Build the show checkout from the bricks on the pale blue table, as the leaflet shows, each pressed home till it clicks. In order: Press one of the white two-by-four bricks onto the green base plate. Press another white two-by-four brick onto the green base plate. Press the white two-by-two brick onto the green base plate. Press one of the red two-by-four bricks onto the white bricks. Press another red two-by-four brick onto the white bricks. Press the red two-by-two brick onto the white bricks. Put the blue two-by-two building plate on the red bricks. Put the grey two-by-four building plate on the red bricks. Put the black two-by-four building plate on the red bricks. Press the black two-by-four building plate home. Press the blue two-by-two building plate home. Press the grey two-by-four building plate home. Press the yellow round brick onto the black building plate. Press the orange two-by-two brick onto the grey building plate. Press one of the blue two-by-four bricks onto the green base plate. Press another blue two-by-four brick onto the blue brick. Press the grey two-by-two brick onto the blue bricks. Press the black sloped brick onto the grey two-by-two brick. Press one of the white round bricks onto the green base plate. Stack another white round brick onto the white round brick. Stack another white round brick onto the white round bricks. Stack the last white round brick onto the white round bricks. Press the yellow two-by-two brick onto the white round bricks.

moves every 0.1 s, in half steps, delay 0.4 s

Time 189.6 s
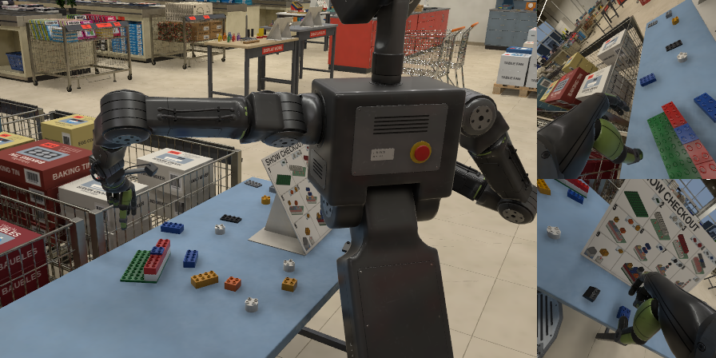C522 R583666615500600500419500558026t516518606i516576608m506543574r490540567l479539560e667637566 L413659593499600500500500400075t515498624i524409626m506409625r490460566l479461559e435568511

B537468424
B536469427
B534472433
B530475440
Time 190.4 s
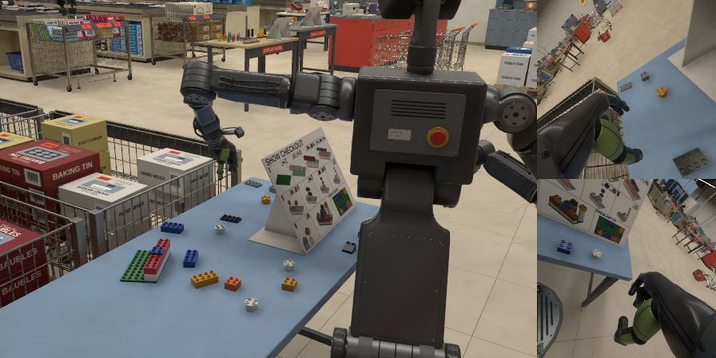C522 R640666632499600500450500587026t516518606i516576608m506543574r490540567l479539560e697637553 L477659683499600499458499409075t515498624i524409626m506409625r490460566l479461559e463568599

hold
hold
hold
hold
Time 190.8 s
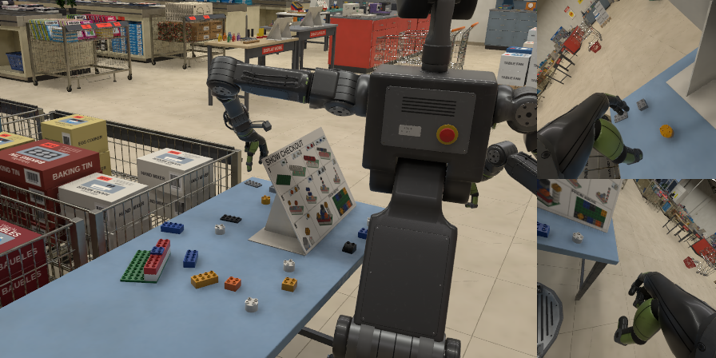C522 R653666632499600500458500591026t516518606i516576608m506543574r490540567l479539560e702637548 L495659697499600499450499413075t515498624i524409626m506409625r490460566l479461559e473568615

R504500502
hold
hold
hold
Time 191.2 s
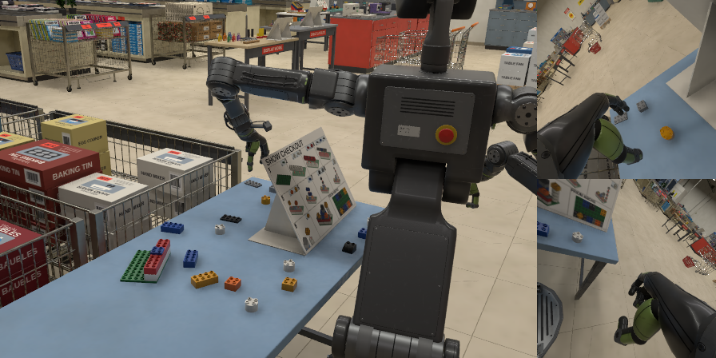C522 R652666632500600500458500591026t516518606i516576608m506543574r490540567l479539560e702637548 L494659697499600500450499413075t515498624i524409626m506409625r490460566l479461559e473568615

L498508514500482500500
L497518532500462500500
L500522536500458500500
L500518533500460500500
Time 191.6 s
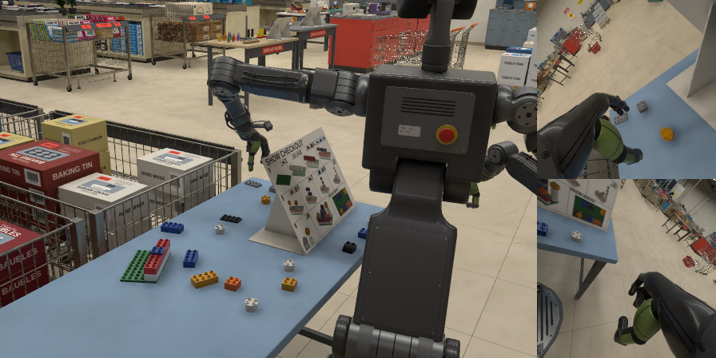C522 R652666632500600500458500591026t516518606i516576608m506543574r490540567l479539560e702637548 L494659697499600500452499412075t515498624i524409626m506409625r490460566l479461559e473568615

L500516533500462500500
L497518535501460502500
L497520538501454502500
L496522544503448500500
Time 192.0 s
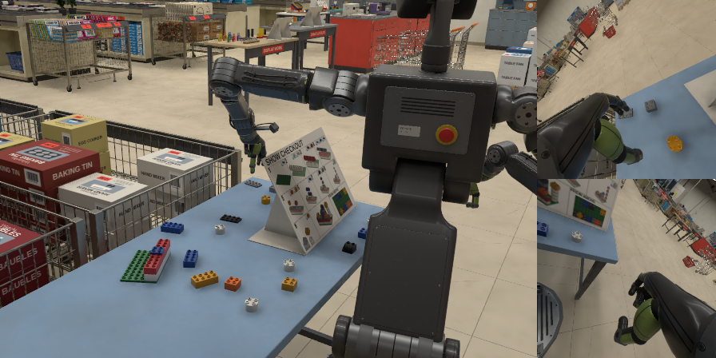C522 R652666632500600500458500591026t516518606i516576608m506543574r490540567l479539560e702637548 L494664705500600499480499402075t515498624i524409626m506409625r490460566l479461559e475570621

L494522548503446500500
L496524546501444502500
L496526546501444502500
L496526546500444500500
